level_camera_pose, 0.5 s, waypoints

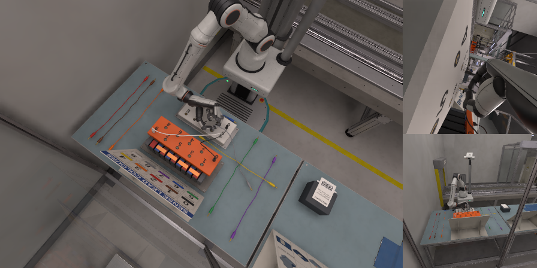R 117 1034 408, 29 36 -89, 96 -9 28, 0, tips 25 52 155, 26 78 158, 9 64 89, -14 61 80, -31 59 72. Base. Camera 1113, 5 94 35, 100 -5 0
R529758352529536411596491528000t500500500i500500500m500500500r500500500l500500500 B500500500

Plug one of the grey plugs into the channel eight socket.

R529757352529536411596491528000t504510495i502489494m500500501r500500499l501500500
